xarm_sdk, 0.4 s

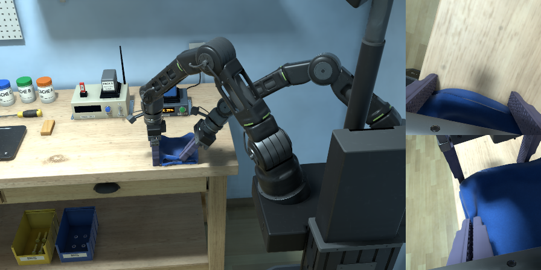R 305 452 33, 1 62 -79, 100 0 1, 4. L 359 559 13, 0 3 -100, 100 10 0, 110. Camera -946 477 994, 82 -6 -57, -8 -100 -1
right.set_servo_cartesian([305.0, 451.6, 32.7, 179.3, -38.0, 90.6])
right.set_gripper_position(29)
left.set_servo_cartesian([358.8, 559.3, 13.0, 180.0, -1.8, 95.5])
left.set_gripper_position(850)

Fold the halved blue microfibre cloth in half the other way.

right.set_servo_cartesian([307.5, 429.3, 38.1, 179.5, -38.2, 82.6])
right.set_gripper_position(0)
left.set_servo_cartesian([358.6, 559.1, 13.1, 180.0, -1.8, 95.5])
